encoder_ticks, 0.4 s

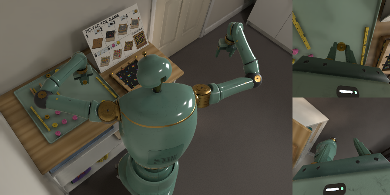R joints 83 88 -39 103 -155 160 -45, 405 -509 204, 0 0 -100, -17 -99 0, 75. L joints 125 73 -107 120 130 -107 90, 451 343 85, 0 0 -100, 16 -99 0, 26. Torso joints 191. Base. Camera -499 257 1386, 50 -17 -85, -23 -97 5
2988,3051,1602,3224,289,3868,1542,75,3470,2876,828,3413,3527,826,3070,26,191,0,0,2048

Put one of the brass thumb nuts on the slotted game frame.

2982,3052,1604,3224,301,3856,1553,75,3475,2732,803,3389,3517,903,3324,22,193,0,0,2048
